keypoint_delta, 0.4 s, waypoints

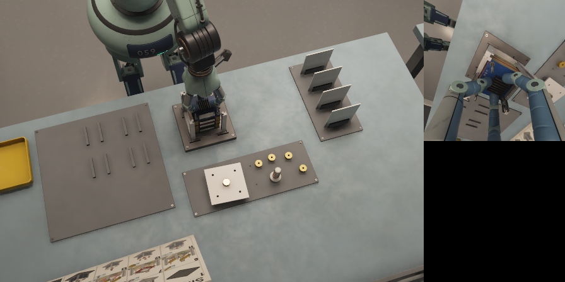R -24 1028 580, 1 100 -2, 27 -2 -96, 26, tips 0 -13 145, 22 12 146, -21 11 146. Base. Camera 1136, 0 91 41, 100 0 0

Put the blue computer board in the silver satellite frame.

R500500500495500518505499482t500485501i508505500m492505500 B500500500
